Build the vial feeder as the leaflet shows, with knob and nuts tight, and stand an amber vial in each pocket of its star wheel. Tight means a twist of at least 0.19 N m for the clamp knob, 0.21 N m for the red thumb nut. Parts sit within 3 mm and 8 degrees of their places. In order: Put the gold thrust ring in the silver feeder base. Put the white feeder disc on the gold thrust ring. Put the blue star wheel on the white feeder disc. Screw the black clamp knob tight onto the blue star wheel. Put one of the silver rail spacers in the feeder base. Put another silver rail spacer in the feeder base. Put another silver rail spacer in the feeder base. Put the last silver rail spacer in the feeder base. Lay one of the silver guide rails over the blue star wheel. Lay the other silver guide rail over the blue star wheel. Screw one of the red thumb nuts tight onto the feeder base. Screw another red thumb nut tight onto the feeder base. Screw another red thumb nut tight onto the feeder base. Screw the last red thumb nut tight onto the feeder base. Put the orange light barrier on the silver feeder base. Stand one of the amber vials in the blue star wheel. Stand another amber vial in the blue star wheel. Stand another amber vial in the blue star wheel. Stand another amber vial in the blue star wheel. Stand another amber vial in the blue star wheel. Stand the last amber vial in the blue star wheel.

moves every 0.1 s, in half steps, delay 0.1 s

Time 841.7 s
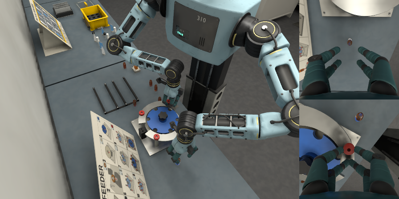C549 R523704418500600501557499582021t518481631i519518631m481505630r481495630e459646463 L526699346500600499589501546040t519528631i519471631m481472631r481528631e598617333

R495498498501554502500
R496498500500544500500
R496498502500528500500
R499498503500514500500
hold
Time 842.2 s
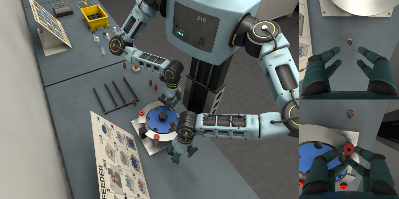C549 R522704417500600501582499557021t519481631i519518631m481505630r481495630e461649466 L526699346500600499589501545040t519528631i519471631m481472631r481528631e598617333

hold
R500498504
hold
R499498503500506500500
R498498501500520500500
R496498500500532500500
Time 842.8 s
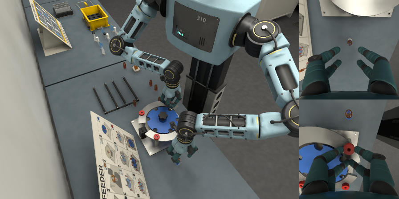C549 R522704416500600501584499554021t519481631i519519631m481505630r481495630e461649466 L526699346500600499589501545040t519528631i519471631m481472631r481528631e598617333

R496498500500540500500
R494498501500542500500e504504507
R494498501500544500500e497496499
R494498501500544500500e495494498
R494498501500544500500e498498501
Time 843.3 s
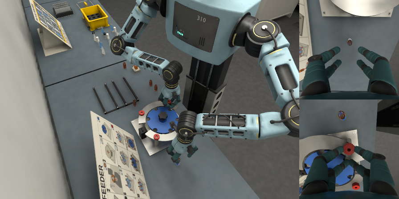C549 R520704416501600501596499530021t519481631i519519631m481505630r481495630e462650468 L526699346500600499589501545040t519528631i519471631m481472631r481528631e598617333

R494498501500544500500
R494498501500544500500
R495498503500544500500
R495498503500544500500
R495498503499544503500
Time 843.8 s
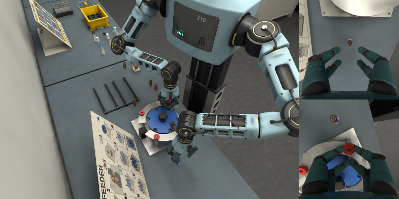C549 R518704416501600501600499500021t519481631i519519631m481505630r481495630e463651469 L526699346500600499589501545040t519528631i519471631m481472631r481528631e598617333

R495500503500544500500
R496500504500536500500
R497500504500524500500
hold
hold
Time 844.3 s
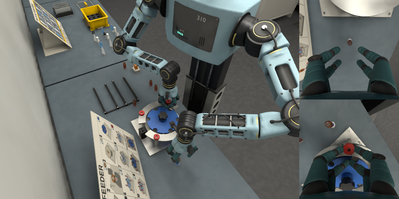C549 R517704416501600501597499476021t519481631i519518631m481505630r481495630e464653472 L526699346500600499589501545040t519528631i519471631m481472631r481528631e598617333

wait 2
Rt500508498i500488496m500490495r500510495
Rt500499500i500499500m500500501r500500499
Rt500498500i500502500m500502500r500498500
Rt500496500i500504500m500504500r500496500
Rt500490500i500511500m500516500r500484501
Rt500486500i500513500m500520501r500480501
Rt500492500i500507500m500518501r500482501
R499498503t499500500i500502500m500511500r500489500
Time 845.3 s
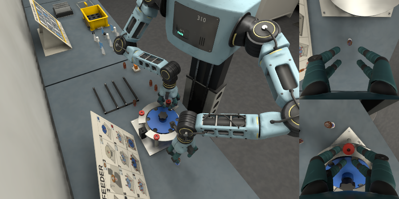C549 R517704416501600501597499475040t519471631i519527631m481518631r481482631e465653472 L526699346500600499589501545040t519528631i519471631m481472631r481528631e598617333

hold
Rt500503500
R501496502i500499500
R501492502
R504488503500492500500
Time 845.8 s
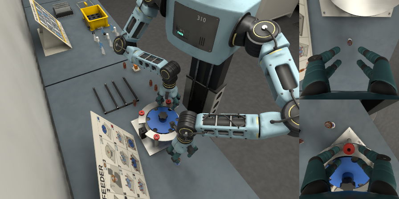C549 R517703416501600501597499475043t519471631i519529631m481529631r481471631e464653472 L526699346500600499589501545040t519528631i519471631m481472631r481528631e597617333

R505492502500476500500
R507494501500462500500
R507498501500452500500
R507498501500450500500
R508498503500448500500
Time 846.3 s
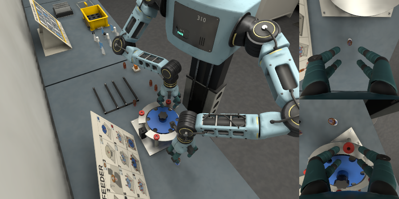C549 R518702416501600501600499494042t519471631i519529631m481529631r481471631e463652470 L526699346500600499589501545040t519528631i519471631m481472631r481528631e597617333

R508498503500448500500
R509498504500448500500
R509500504500448500500
R509500504500450500500
R507500505500450500500
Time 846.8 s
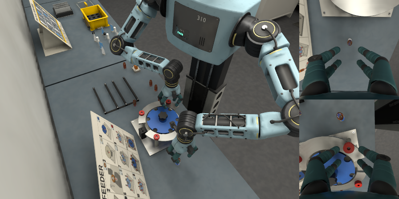C549 R520702416500600501596499529042t519471631i519529631m481529631r481471631e462650466 L526699346500600499589501545040t519528631i519471631m481472631r481528631e597617333

R508500507500450500500
R506500508500448500500
R506500508499448498500
R506500508499448498500
R506498508500448500500
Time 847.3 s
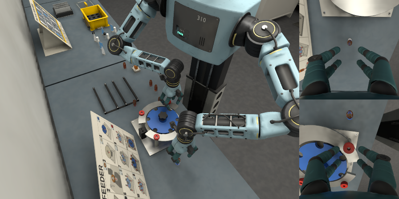C549 R522702417500600501580499560042t519471631i519529631m481529631r481471631e460647463 L526699346500600499589501545040t519528631i519471631m481472631r481528631e598617333

R507498510500448500500e489480479
R506496508500448500500
R505498509500448500500
R505498509500448500500
R504498512500448500500
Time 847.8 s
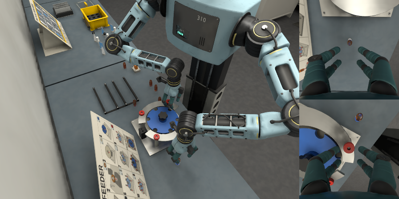C549 R523702418500600501554500584042t519471631i519529631m481529631r481471631e458643460 L526699346500600499589501545040t519528631i519471631m481472631r481528631e597617333

R504498512500450500500
R504498512500450500500
R504498512500450500500
R504500512500448500500
R504500512500448500500
